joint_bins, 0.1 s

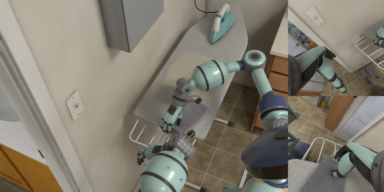R joints 108 62 -110 111 110 -56 -30, 485 -233 896, -3 -12 -99, 31 94 -12, 40, tips 15 20 124, 21 75 125, 4 75 125, -13 75 121. L joints 122 32 -90 126 -95 90 -85, 426 53 1061, 0 0 -100, -100 0 0, 96, tips 15 12 123, 21 -106 124, 4 -106 125, -13 -107 122. Torso joints 304. Camera 117 577 2097, 36 -57 -74, -89 -45 -8

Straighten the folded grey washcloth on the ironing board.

126 130 130 128 131 131 125 149 128 127 128 128 128 128 128 128 128 128 128 128 128 128 128 128 128 128 128 255 128 128 128 128 128 128 128 128 128 128 128 128 128
